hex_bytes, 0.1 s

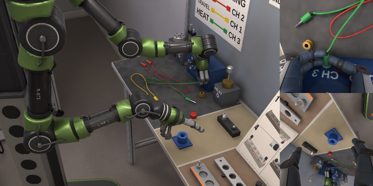R 136 879 922, 38 87 32, -91 31 27, 126, tips 0 -75 146, 12 74 147, -12 74 147. L 270 950 1328, 3 99 -14, -26 14 96, 5, tips 0 11 127, 12 -10 131, -12 -11 131. Base. Camera 989, -1 60 80, 100 2 0

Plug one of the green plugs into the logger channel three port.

80080080080080080000080080080080080080080080080080F803806800800800FFF8008498368007B781F8007B3827800800800
